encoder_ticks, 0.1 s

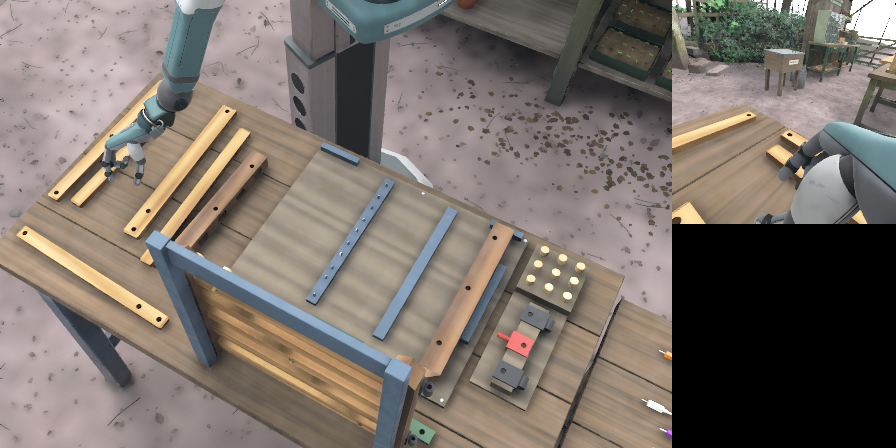R joints 99 67 90 -26 48, -10 -665 63, 39 -40 -83, -71 -70 1, 26, tips 15 18 124, 15 75 125, 6 43 74. Torso joints 797. Base. Camera 1047 -826 1397, -43 31 -85, 58 81 0
3175,2809,3073,1757,2592,26,15,18,124,15,75,125,6,43,74,797,0,0,2048

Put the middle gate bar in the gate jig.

3175,2809,3072,1757,2592,26,14,18,124,16,75,125,6,43,75,797,23,-1,1977
